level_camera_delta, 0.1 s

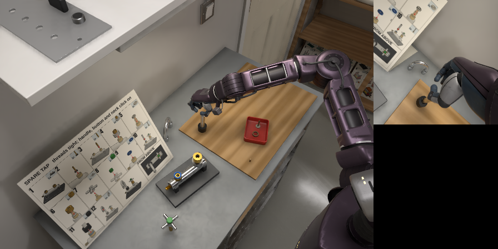R 33 805 663, -5 100 -2, -83 -3 55, 2, tips 15 29 90, 15 50 91, 5 36 62, -8 33 55, -18 32 50. Base. Camera 965, -1 79 61, 100 1 0

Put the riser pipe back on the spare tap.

R512517532501516495501t500500500i500500500m500500500r500500500l500500500 B500500500
